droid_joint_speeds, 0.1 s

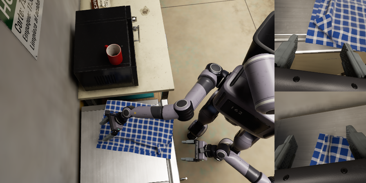R joints 105 -5 121 75 126 33 -64, 637 -541 996, 73 -35 -58, -55 -81 -20, 94. L joints 65 14 -82 107 -149 51 43, 432 -131 952, 46 -71 -54, -84 -54 0, 82. Torso joints 374. Camera 716 -136 2242, -28 -30 -91, -64 76 -6

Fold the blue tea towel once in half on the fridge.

[0.02, -0.03, -0.01, 0.04, 0.01, 0.02, -0.01, 0.00, 0.01, 0.02, 0.02, 0.04, 0.01, 0.03, 0.00, 0.00, 0.001]
